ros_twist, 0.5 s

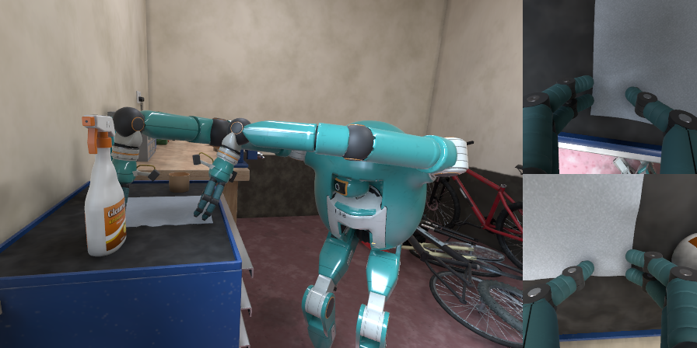R 705 -436 19, 13 -7 -99, 68 73 4, 35, tips 0 -26 145, 12 25 146, -12 25 146. L 559 -297 27, 40 -22 -89, -67 -74 -12, 35, tips 0 26 145, 12 -26 146, -12 -26 146. Camera 1120 220 289, -84 -50 -20, -52 85 5

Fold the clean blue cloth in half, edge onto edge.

right_twist: {linear: {x: -0.001, y: 0.000, z: -0.012}, angular: {x: 0.01, y: 0.02, z: 0.00}}
right_gripper: {position: 0.036}
right_thumb: {thumb_x: 0.000, thumb_y: -0.002, thumb_z: 0.001}
right_index: {index_x: 0.000, index_y: 0.000, index_z: 0.002}
right_middle: {middle_x: 0.000, middle_y: 0.000, middle_z: 0.000}
left_twist: {linear: {x: 0.000, y: -0.001, z: -0.018}, angular: {x: 0.00, y: 0.00, z: 0.00}}
left_gripper: {position: 0.035}
left_thumb: {thumb_x: 0.000, thumb_y: 0.000, thumb_z: 0.000}
left_index: {index_x: 0.000, index_y: 0.000, index_z: 0.000}
left_middle: {middle_x: 0.000, middle_y: 0.000, middle_z: 0.000}
